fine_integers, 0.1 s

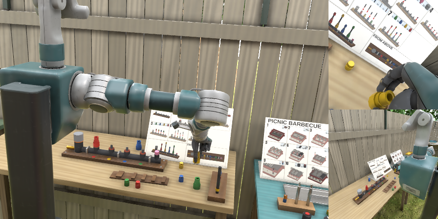R 461 -442 110, 0 0 -100, 100 -8 0, 25, tips 16 26 124, 23 66 125, 6 65 125, -10 41 57, -21 41 52. Base. Camera -869 -568 745, 93 20 -30, 22 -97 5
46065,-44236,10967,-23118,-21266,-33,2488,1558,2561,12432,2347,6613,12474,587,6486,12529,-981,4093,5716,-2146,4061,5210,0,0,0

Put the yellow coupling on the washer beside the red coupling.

46475,-41920,11897,-21366,-23003,-34,1021,1559,3763,12130,2265,6118,12374,571,5822,12307,-990,4113,5685,-2141,4144,5156,1,7,0
